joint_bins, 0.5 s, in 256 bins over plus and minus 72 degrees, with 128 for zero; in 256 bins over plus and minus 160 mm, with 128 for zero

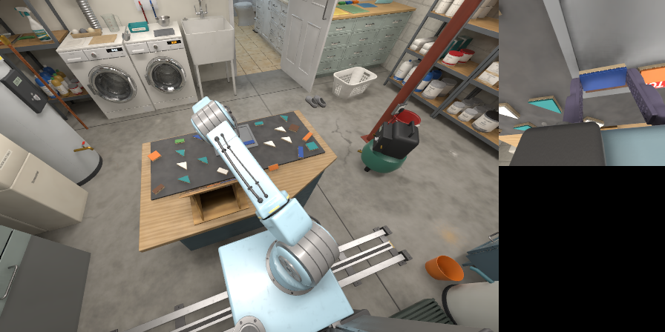R joints -21 66 -25 66 12 63 -24, 707 109 56, 0 0 -100, -1 -100 0, 50. Torso joints 595. Base. Camera 10 160 744, 57 -19 -80, -32 -95 0

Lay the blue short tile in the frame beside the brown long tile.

128 129 128 127 128 127 129 156 128 128 128 128
